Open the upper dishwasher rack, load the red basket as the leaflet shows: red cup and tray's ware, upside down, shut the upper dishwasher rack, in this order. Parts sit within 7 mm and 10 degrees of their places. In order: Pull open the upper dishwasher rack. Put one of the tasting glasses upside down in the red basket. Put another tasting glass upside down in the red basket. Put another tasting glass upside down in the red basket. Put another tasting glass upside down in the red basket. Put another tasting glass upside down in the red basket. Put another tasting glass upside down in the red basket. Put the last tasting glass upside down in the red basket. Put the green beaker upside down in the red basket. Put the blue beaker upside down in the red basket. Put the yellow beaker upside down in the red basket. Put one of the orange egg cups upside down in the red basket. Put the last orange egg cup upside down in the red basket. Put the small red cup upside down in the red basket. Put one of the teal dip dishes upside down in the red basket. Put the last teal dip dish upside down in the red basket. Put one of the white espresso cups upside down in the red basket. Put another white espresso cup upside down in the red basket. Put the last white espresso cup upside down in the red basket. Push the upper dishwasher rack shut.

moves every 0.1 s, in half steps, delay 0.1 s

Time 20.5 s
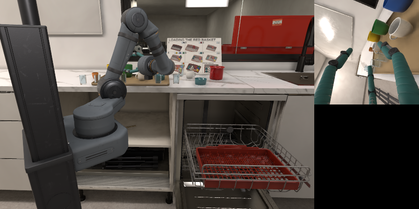C519 R461537523435507576568550553091e477484451

R484520507
R479528509500500500479
R470534512
R467538515499500499481e495516524
R468538516e491520525
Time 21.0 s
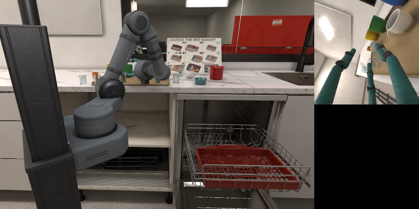C519 R455544525435506576568550554066e479486455

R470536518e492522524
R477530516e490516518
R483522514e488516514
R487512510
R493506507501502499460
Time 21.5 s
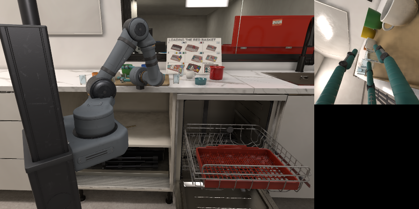C519 R448552529435507575568550554060e477492461

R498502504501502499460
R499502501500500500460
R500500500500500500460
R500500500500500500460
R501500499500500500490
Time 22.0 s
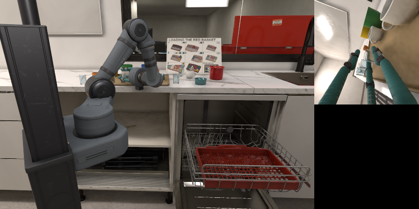C519 R448552530435506576568549554043e477493462

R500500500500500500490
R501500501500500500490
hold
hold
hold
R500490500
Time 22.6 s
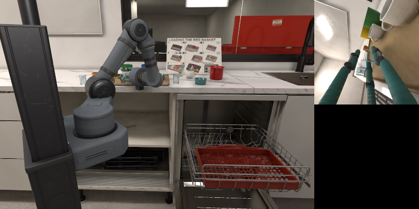C519 R448552530435507576568549554042e477493462

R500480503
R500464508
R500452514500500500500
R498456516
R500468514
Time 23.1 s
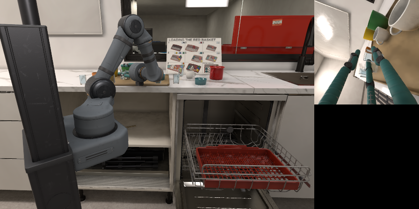C519 R448545532435507576568549554042e471489459

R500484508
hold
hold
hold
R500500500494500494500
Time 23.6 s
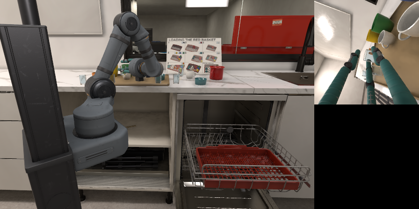C519 R448541534435507576568549554042e468487459

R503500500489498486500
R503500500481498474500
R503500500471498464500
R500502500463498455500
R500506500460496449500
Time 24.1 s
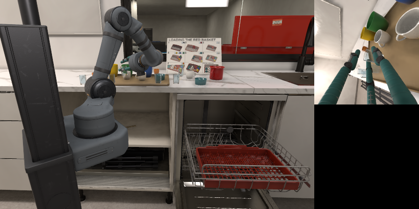C519 R449541534437529572576544549042e458482453

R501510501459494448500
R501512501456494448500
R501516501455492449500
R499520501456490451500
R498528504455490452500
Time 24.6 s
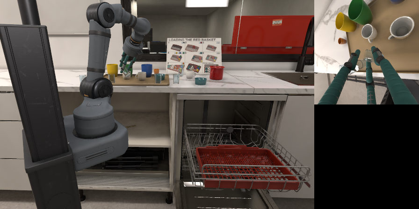C519 R449544534461580545589520541042e445480452

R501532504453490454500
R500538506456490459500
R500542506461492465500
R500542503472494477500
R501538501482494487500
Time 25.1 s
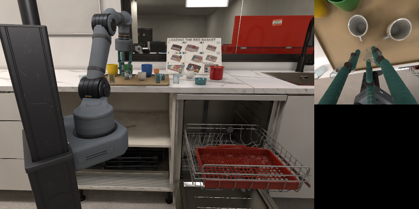C519 R449552536497600506589500546042e441488474

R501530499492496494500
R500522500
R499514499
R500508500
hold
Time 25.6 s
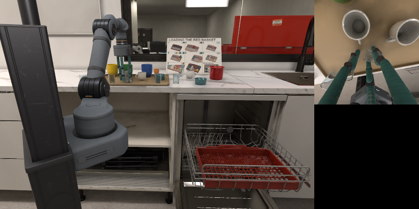C519 R449559536504600498587498548042e439491479

hold
R500506500499500501515
R500506500499500501513
hold
hold
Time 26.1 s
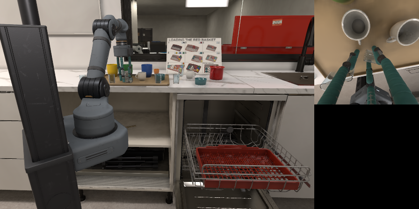C519 R449560536504600498587498548051e439491479

hold
hold
hold
hold
hold
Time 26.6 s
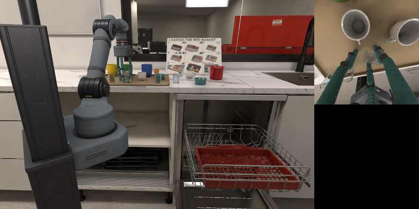C519 R449560536503600498587498548056e440491479

hold
R500494500
R500488500
R500480500506500506500
R501472499511500514500
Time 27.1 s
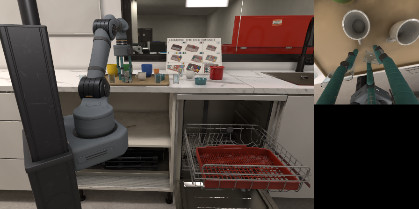C519 R449559536503600498587498549056e440491479

R504464496518502527500
R507460493523502539504
R516458491528500547500
R524460485531500553509e555482445
R539464480531500553500
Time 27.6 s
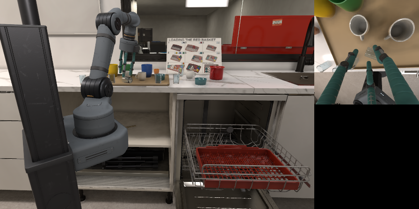C519 R450549535476596516586514549056e449485468

R549468476530502549513
R554474476526502542500
R551482479522500535500
R537492487515500524500
R523500492508500514500
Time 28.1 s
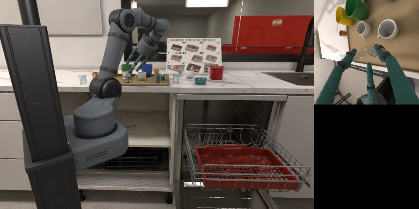C519 R463541529440571538576535555069e466484459

R507502496503500506500
hold
R500500500
hold
R500502500
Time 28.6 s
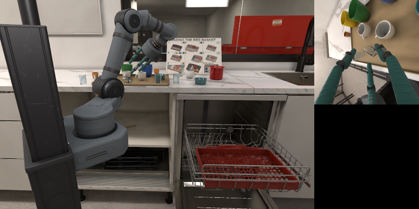C519 R466541528436565541574538556069e470485459

R494508500
R490514501500500500495
R483526502
R476536504499498501492
R470544506
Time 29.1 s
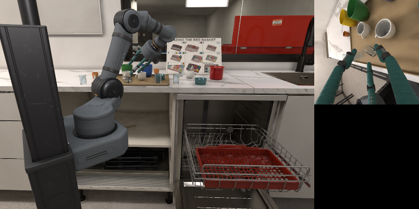C519 R464545528436565541574538556064e469485459

R469548508
R473540506
R481530507
R490518504
R494510503500500500460
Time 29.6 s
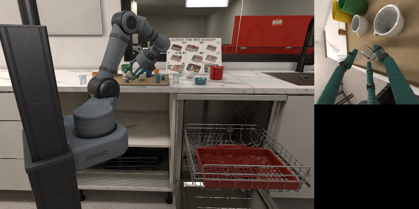C519 R457556530435565540573539557059e466486462

R499504501500500500460
R499502501500500500460
R500502500500500500460
R500500500500500500460
R500500500499500499490
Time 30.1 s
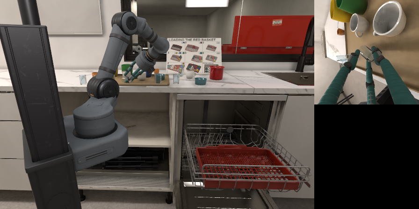C519 R456557530435564540573539557043e466486462

R500500500500500500490
R500500500500500500490
hold
hold
hold
